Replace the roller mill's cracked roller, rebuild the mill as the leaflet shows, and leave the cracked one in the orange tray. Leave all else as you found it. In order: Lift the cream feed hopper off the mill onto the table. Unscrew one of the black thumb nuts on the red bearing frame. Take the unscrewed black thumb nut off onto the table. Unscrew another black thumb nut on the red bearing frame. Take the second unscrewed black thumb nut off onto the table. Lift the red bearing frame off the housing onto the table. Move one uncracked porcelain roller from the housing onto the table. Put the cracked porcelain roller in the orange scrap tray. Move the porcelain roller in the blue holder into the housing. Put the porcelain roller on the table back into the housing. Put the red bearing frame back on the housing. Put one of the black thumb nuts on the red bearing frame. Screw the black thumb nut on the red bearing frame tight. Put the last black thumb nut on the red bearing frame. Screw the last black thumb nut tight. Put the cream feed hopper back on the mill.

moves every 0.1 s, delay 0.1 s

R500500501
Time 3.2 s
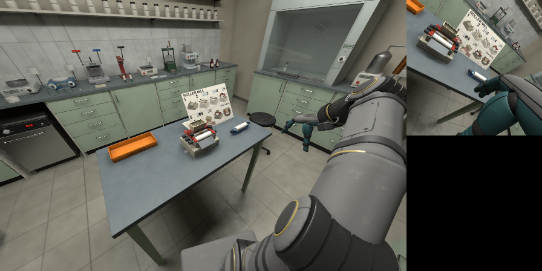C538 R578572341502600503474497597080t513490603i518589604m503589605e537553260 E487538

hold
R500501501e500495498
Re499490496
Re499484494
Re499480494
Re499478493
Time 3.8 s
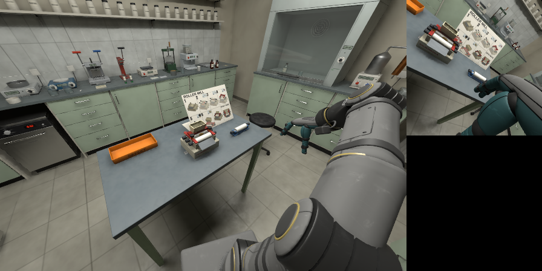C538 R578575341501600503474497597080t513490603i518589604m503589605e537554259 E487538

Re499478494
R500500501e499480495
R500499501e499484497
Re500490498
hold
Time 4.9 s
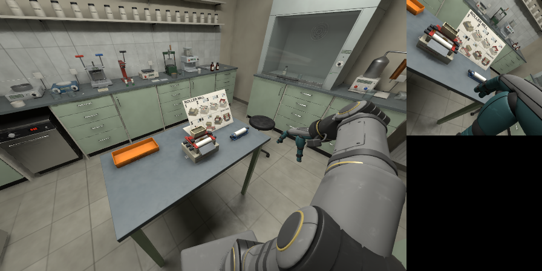C538 R578584341502600503474497597080t513490603i518589604m503589605e537553258 E487538

B542481549
B551478559
B556476566
B558476569
B556476567
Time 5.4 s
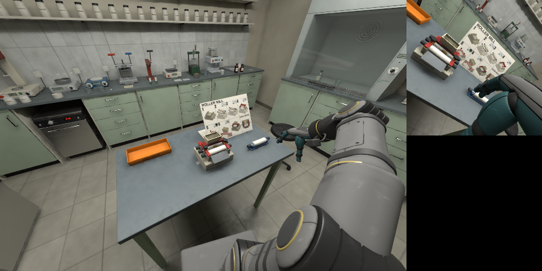C538 R578584341502600503474497597080t513490603i518589604m503589605e536553257 E487538

B551478561
B544481552
B534485540
B521490526
hold
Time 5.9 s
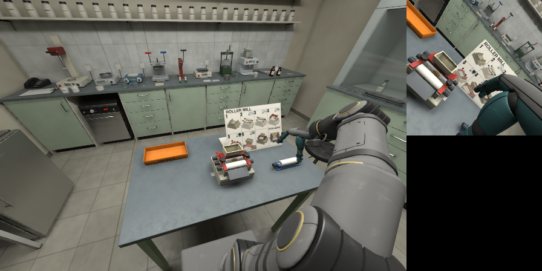C538 R578584340501600503474498597080t513490603i518589604m503589605e536553256 E487538

hold
B500500500
E490508
E468524
E445542
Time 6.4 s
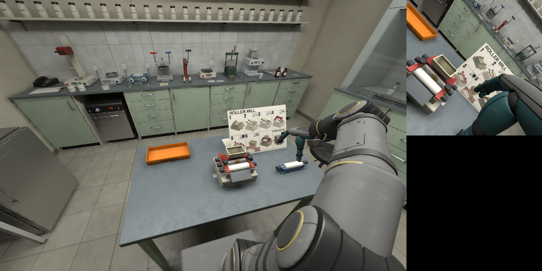C538 R577584341502600503474497596080t513490603i518589604m503589605e536553257 E486538

E436549
E450539
hold
hold
hold
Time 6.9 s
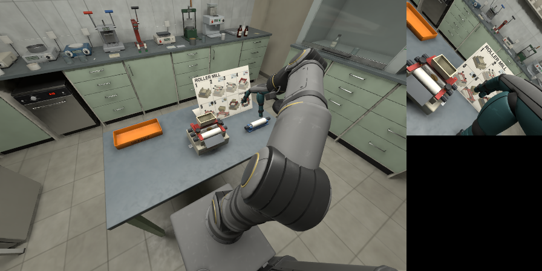C549 R546579358501600503450497587080t513490603i518589604m503589605e527548267 E471549

hold
hold
hold
R493504505t500501501i500499501m500498500
R484509510t500505501i500495501m500495500
R471517517t500504501i500495501
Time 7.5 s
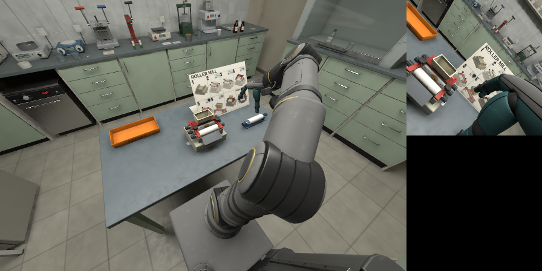C550 R543580360501600503449497586080t513491604i518588605m503589605e527548267 E471550

R461522522t500507501i500496500m500495500
R454526527i500500499m500495500
R450527529i500502499m500495500
R449528529t500502500i500503498
R448529528i500503498
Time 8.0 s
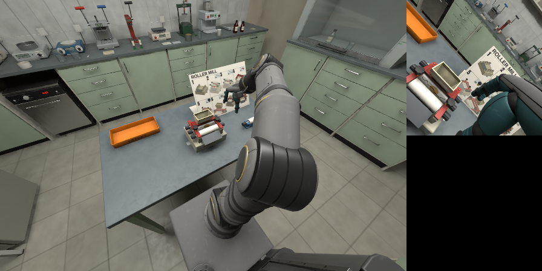C550 R527589369501600503449498586069t513498605i517579607m503581605e526548270 E471550

R448530528i500505498
R449529528t500512501i500499500m500495500
R450528528t500500499i500506498m500499500
R454526527t500498499i500504498m500501500
R464525521t500494499
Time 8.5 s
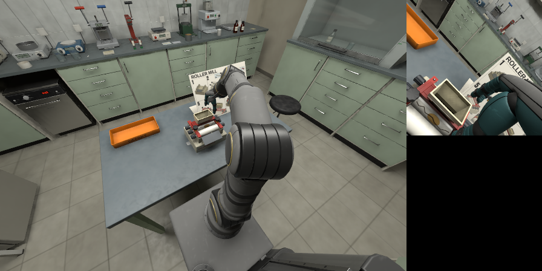C550 R506601380501600503449498586062t513504605i517578607m504577605e522548279 E471550

R477523514
R488516507
Ri501503498
R499503501t500507501m500498500
Rt501525500i500492501m500492500
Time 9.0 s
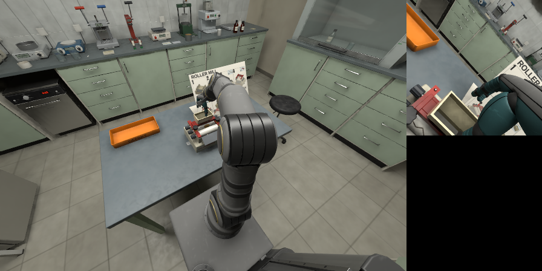C550 R498608385501600503449498586068t513499604i517579607m503580605e519549285 E471550

Rt500499500i500504498m500501500
Ri500506498m500503500
Ri500509497
Ri500506498
Ri500504498
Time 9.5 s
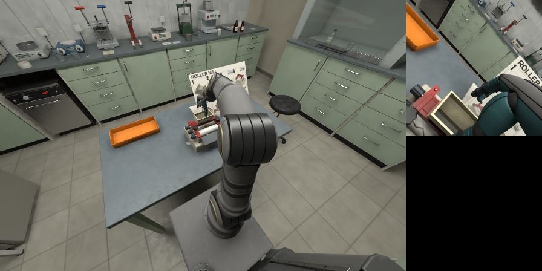C550 R498608385501600503449497586066t513500605i517578607m503580605e519549285 E471550

Ri500504498
Rt500514501i500499500m500495500
Rt501530498i500489501m500490499
R500501501t502539494i500481501m500486499
R503508503500501500500t500488499i501508497m500504500
R505516506i501514497
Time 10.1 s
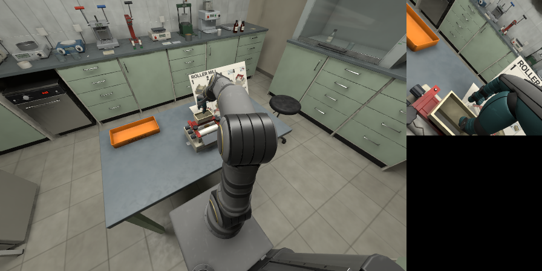C550 R498608385501600503449497586024t514529603i517562609m503569605e519549286 E471550

R505521506i501516497
R503522504i500504498
R501518502i500503498
R500513501i500503498
R500508501i500504498
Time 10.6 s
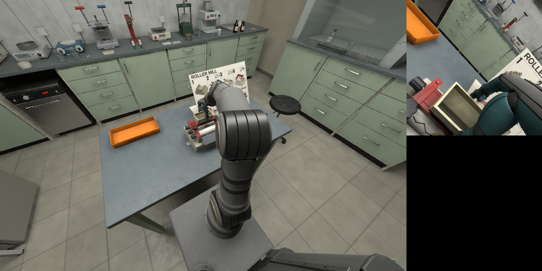C550 R499616387501600503450497586064t513499604i517574608m503579605e519549289 E471550

R500504501i500504498
Ri500504498
Rt500503500i500511497m500498500
Rt500508500i500506497m500492500
Rt500513500i500500497m500488500
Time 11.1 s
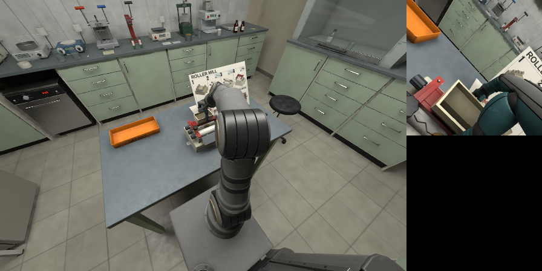C550 R499618387501600503450497586065t513500604i517578607m503578605e518549289 E471550

Rt500511500m500489500
Rt500504500i500492499m500495500
Rt500499500m500499500
Rt500507500i500496501m500497500
Rt501516498i500494500m500495499
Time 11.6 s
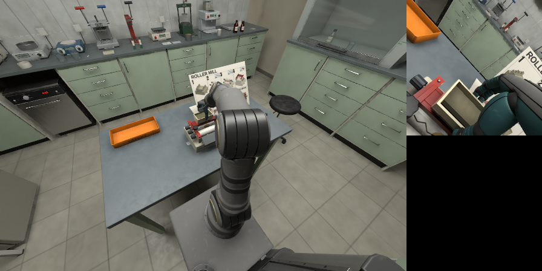C550 R499618387501600503450497586052t513506604i517571605m503571605e518549289 E471550

Rt501523497i500490500m500493499
Rt501521497m500492498
Rt501521497i500487499m500489498
hold
hold
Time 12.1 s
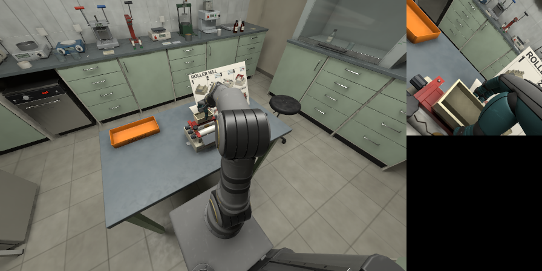C550 R499618387501600503450497586049t513509604i517570606m503571605e518549289 E471550

R500497501t501522496
R500493501
R501487501
R501481501
R502472501
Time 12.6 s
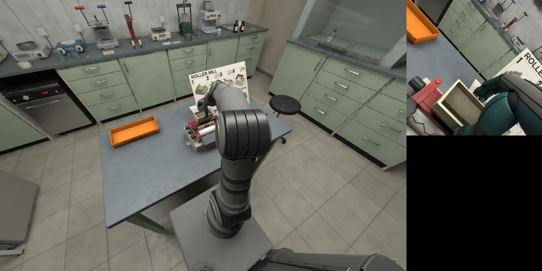C550 R500615387501600503450497586048t513509604i517570606m503570605e518549289 E471550

R506466501
R521467502
R539474502
R555488502
R564500501
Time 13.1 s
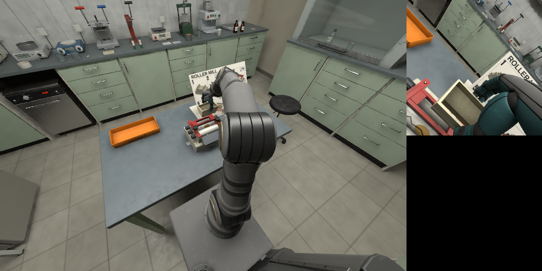C550 R507603387501600503450497586048t513509604i517570606m503570605e520549287 E471550

R567509500
R567513500
R566518500
R563524501
R554536501
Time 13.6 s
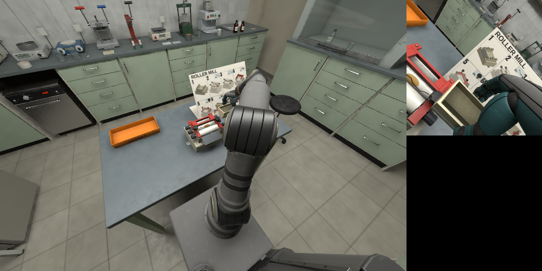C550 R534608387500600503450497586048t513509604i517570606m503570605e523550292 E471550

R542548500
R527558500
R514564501
R506563501
R503558500
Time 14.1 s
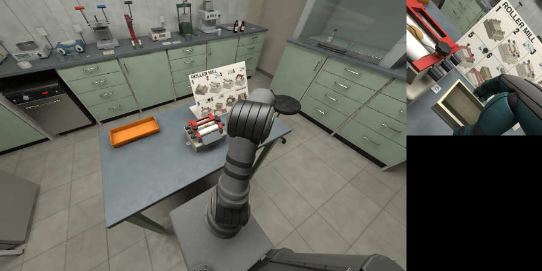C550 R548629388500600503450497586048t513509604i517570606m503570605e527554302 E471550

R502545500
R501532500
R501521500
R500513500
hold
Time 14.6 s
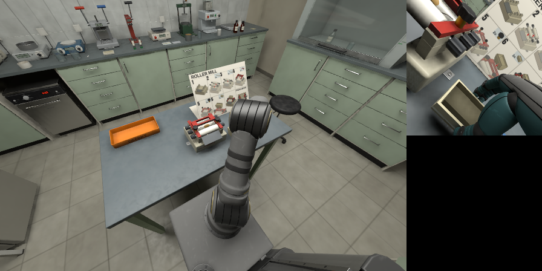C550 R549645388501600503450497586048t513509604i517570606m503570605e529559309 E471550

hold
hold
R500500501
hold
hold
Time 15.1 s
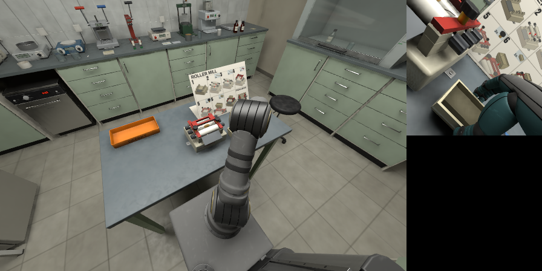C550 R549646388501600503450497586048t513509604i517570606m503570605e530559310 E471550

R500500500t500511499i500494499m500495499
Rt501500500i500499500m500499500
Rt500499500i500501500m500501500
Rt500499500i500502500m500502500
Rt500499500i500502500m500503500
Rt500498500i500503500m500503500
Rt500491500i500508500m500508500
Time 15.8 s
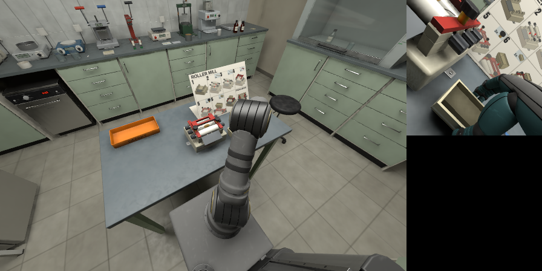C550 R549646388501600503450497586053t513506604i517572605m503573605e530559310 E471550

Rt500492500m500506500
Ri500504500
Rt500498500
R500494500
R500484501
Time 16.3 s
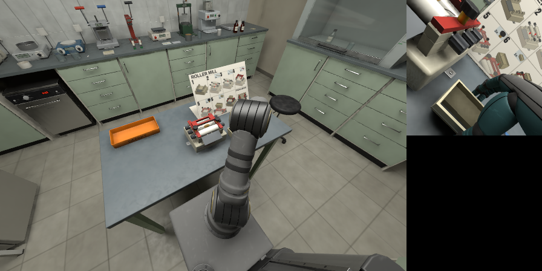C550 R549646388501600503450497586068t513498604i518580606m503579605e530559310 E471550

R499469500500501500500t500501500
R497455500500502500500
R490446497500508500500t500506500i500495500m500495500
R481444494500518500500t500511500i500490500m500489500
R471452491499527500500t500512500i500489500m500488500
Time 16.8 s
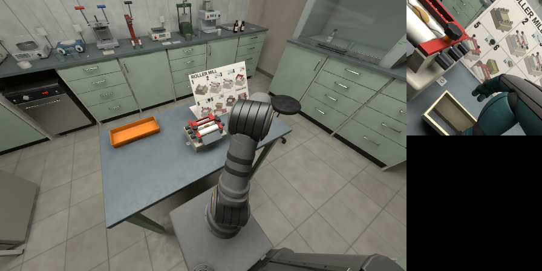C550 R548633388501600503452497588066t513500605i518578606m503579605e527555304 E471550

R466464490499533500500t500503500i500499500m500497500
R464476490499535500500t500506500i500497500m500499500
R465484491500534500500t500501500m500497500
R466488492501532500500t500504500
R467491492501531500500t500501500i500499500m500499500
